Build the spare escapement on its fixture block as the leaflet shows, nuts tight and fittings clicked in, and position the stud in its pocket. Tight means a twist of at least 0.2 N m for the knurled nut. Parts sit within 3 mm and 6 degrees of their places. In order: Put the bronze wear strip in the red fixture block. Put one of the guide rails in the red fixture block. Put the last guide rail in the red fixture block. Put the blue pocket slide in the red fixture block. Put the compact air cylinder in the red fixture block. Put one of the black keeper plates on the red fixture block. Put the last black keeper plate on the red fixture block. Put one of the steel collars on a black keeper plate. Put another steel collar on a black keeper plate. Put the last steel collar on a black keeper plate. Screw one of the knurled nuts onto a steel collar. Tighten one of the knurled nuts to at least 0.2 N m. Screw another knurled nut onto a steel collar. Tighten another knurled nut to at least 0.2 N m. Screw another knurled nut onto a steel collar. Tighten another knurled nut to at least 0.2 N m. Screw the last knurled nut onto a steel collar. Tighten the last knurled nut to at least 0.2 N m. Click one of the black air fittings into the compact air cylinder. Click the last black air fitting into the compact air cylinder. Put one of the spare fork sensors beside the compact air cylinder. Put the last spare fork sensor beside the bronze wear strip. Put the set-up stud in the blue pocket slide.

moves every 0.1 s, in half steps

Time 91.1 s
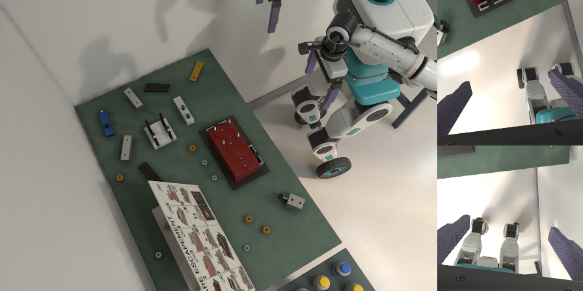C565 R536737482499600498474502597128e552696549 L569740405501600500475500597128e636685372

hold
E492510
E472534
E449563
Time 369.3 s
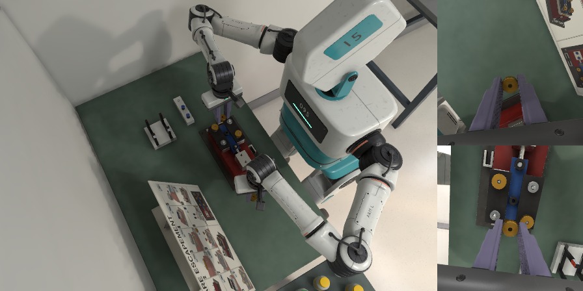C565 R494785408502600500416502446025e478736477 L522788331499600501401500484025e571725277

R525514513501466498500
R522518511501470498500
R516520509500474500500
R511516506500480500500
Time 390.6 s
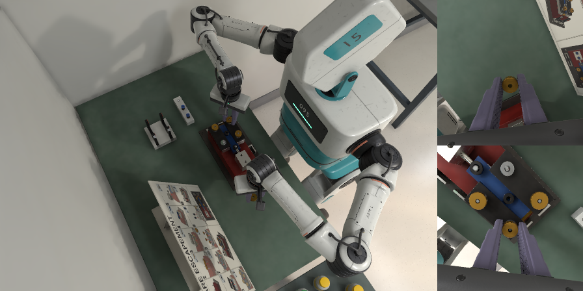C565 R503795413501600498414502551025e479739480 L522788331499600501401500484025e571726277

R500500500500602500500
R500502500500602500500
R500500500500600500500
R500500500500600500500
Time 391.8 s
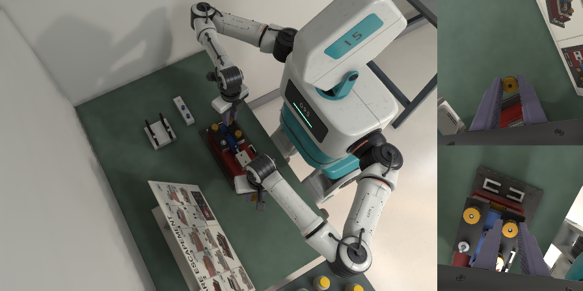C565 R505795409498600499574502567025e479736481 L522788331499600501401500484025e571725277

hold
R499500502500500500515
R499500502500500500509
hold
hold
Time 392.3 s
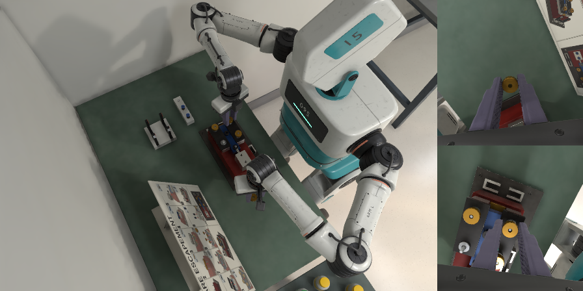C565 R505795409498600500575502566035e479736481 L522788331499600501401500484025e571725277

hold
hold
R501500498500496500500
R501498498500484500500
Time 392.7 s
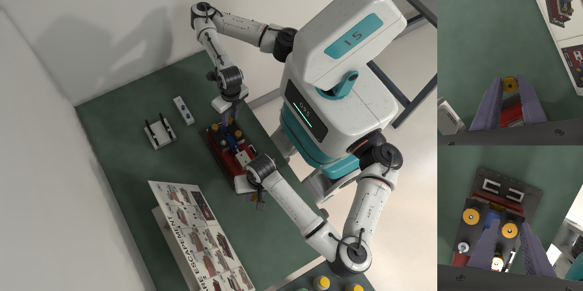C565 R505795409498600499574502567034e479736481 L522788331499600501401500484025e571725277

R500498500500468500500
R500500500500448500500
R500502500500430500500
R500500500500414500500
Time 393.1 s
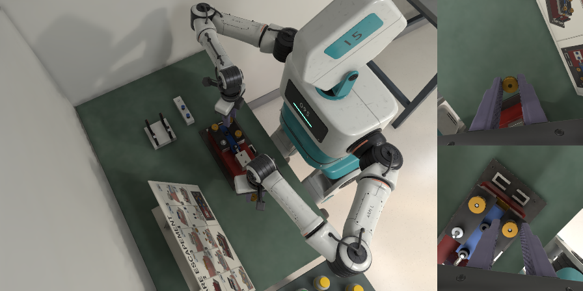C565 R505795410498600499544502590034e479737481 L522788331499600501401500484025e571725277

R500500500500404500500e501498498
R500500500500400500500
R500500500500400500500
R500500500500400500500
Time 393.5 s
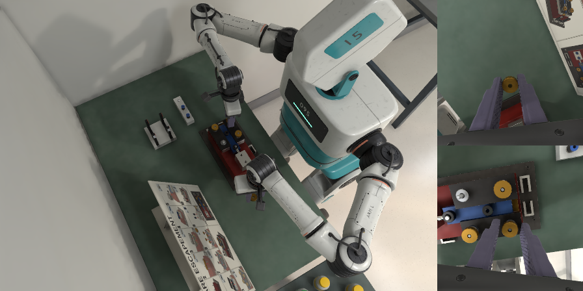C565 R504795412500600498470502596034e479738481 L522788331499600501401500484025e571725277

R500500500500398500500
R500500500500398500500
R500500500500400500500
R500500500499400502500
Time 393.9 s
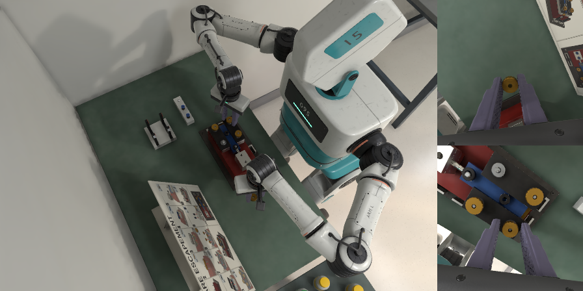C565 R503795413502600498412502548034e479739480 L522788331499600501401500484025e571725277

R500500500499398502500e499498497
R500500500500398500500
R500498500502400501500
R500500500500400500500
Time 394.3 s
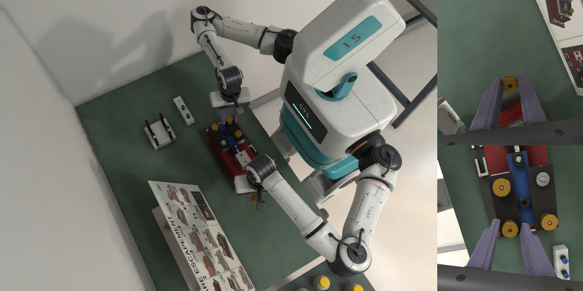C565 R501795412502600500404502472034e479740480 L522788331499600501401500484025e571726277

R500502500500398500500
R500500500500398500500
R500500500500400500500e500500500
R498500499500400500500
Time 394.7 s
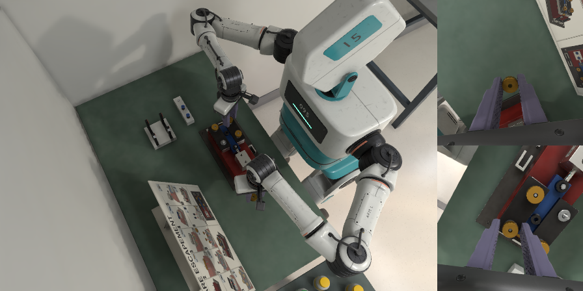C565 R500795410502600501451502413034e479741480 L522788331499600501401500484025e571726277

R498500499499398502500
R500500500500398500500
R502500501500400500500
R499500502500400500500e501500503
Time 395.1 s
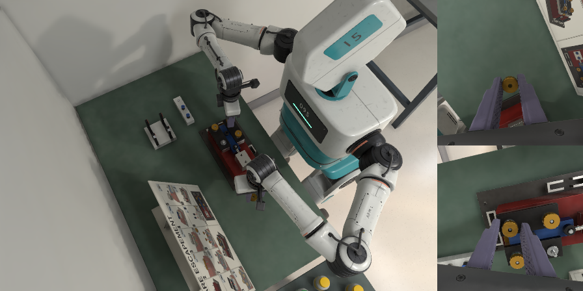C565 R501795408501600502526502403034e479743479 L522788331499600501401500484025e571726277

R499500502500398500500
R500500500500398500500
R501500498500400500500
R501500498500400500500
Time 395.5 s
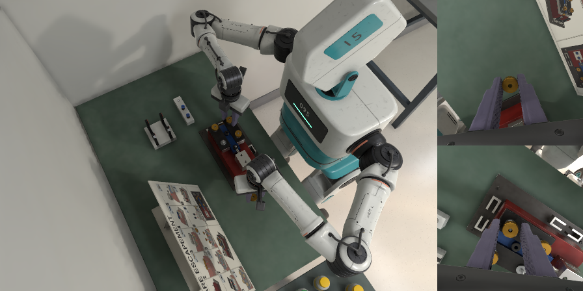C565 R502795407499600502586502449034e479743479 L522788331499600501401500484025e571726277

R500500500500402500500
R500500500500414500500
R500500500500432500500e499496502
R500500500500462500500
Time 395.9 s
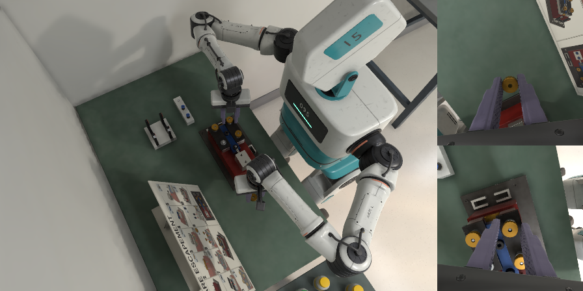C565 R504795408498600501599502512034e479744479 L522788331499600501401500484025e571726277

R500500500500488500500
hold
R500500500500500500466
hold
hold
